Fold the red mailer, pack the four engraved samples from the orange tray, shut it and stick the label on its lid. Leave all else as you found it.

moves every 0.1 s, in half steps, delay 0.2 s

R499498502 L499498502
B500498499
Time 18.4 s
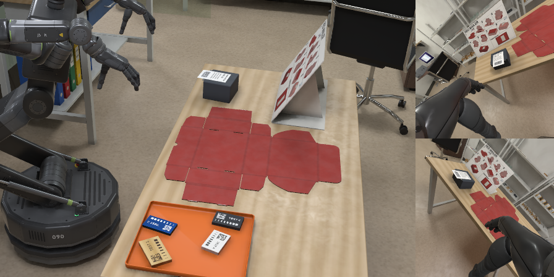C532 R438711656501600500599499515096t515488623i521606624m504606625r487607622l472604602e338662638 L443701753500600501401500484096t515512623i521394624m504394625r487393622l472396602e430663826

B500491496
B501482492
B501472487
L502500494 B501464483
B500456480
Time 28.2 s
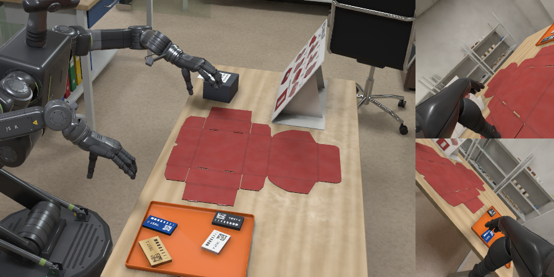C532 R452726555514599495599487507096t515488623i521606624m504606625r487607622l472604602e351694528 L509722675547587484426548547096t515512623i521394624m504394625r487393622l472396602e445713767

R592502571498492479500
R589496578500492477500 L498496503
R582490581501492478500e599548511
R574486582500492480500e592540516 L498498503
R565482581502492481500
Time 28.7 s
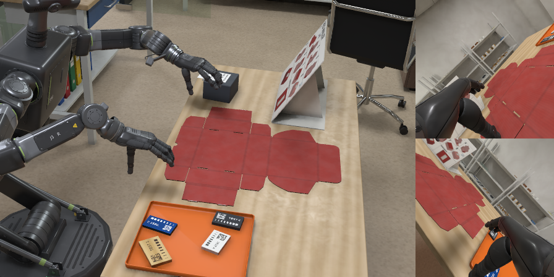C532 R478727574532595495594469516096t515488623i521606624m504606625r487607622l472604602e377708528 L509722675546587484426548547096t515512623i521394624m504394625r487393622l472396602e445713767

R554484578502494481500
R546480569503496482500
R536482562504496485500
R527482550502496487500
R519486539502496491500
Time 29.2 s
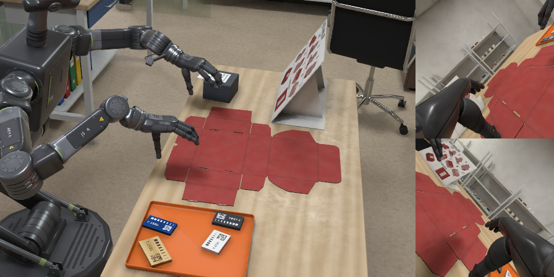C532 R492724590544590498588457519096t515488623i521606624m504606625r487607622l472604602e396716534 L509722676546587484426548547096t515512623i521394624m504394625r487393622l472396602e445713767

R511490526502498494500
R505494514
hold
hold
R497498500
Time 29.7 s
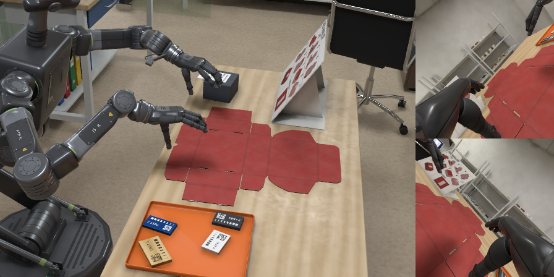C532 R496721597549587501585452520096t515488623i521606624m504606625r487607622l472604602e401718537 L509722676546587484426548547096t515512623i521394624m504394625r487393622l472396602e445713767

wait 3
R496496502
hold
hold
R497496500
hold
hold
R511540498t500502501i500498501m500497500r500497500l500498501 L513542500t500498501i500502501m500503500r500503500l500502501
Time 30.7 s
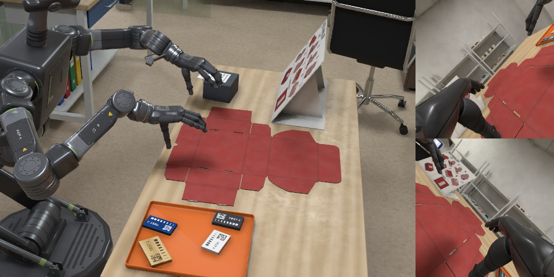C532 R495721597549587501585452520096t515488623i521606624m504606625r487607622l472604602e401718536 L509722676546587484426548547096t515512623i521394624m504394625r487393622l472396602e445713767

R526582495t500508501i500492501m500492500r500492500l500494503e495530504 L527588497t500492501i500508501m500508500r500508500l500506503
R535614496t500511501i500489501m500488500r500488500l500492504 L538620496t500489501i500511501m500512500r500512500l500508504e494556491
R534600498t500512500i500487500m500488500r500488500 L536608495t500488500i500513500m500512500r500512500e495550486
R520566500t500512500i500489500m500488500r500488500l501496502 L522568497t500488500i500511500m500512500r500512500l501504502e496532489
Rt500513500i500488500m500488500r500488500l501493503 L506526499t500487500i500512500m500512500r500512500l501507503e498514493
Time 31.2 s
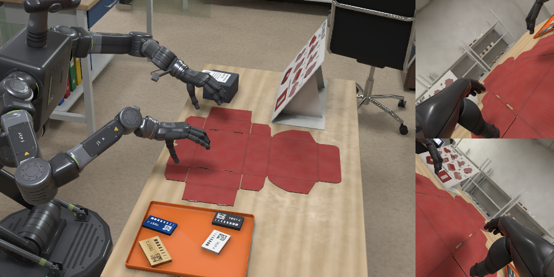C532 R502740597549587501585452520080t515499624i521594625m504595625r488595622l472597606e400725538 L515741675546587484426548547081t515501624i521406625m504405625r488405622l472403606e444722766

R497498500t500514500i500488500m500488500r500488500l501488503 L497498500t500486500i500512500m500512500r500512500l501512503
Rt500513500i500488500m500488500r500488500l500491502 Lt500487500i500512500m500512500r500512500l500509502
Rt500511500i500488500m500488500r500488500l500490500 Lt500489500i500512500m500512500r500512500l500510500
Rt500509500i500488500m500488500r500488500l500489500 Lt500491500i500512500m500512500r500512500l500511500
Rt500509500i500488500m500488500r500488500l500488500 Lt500491500i500512500m500512500r500512500l500512500
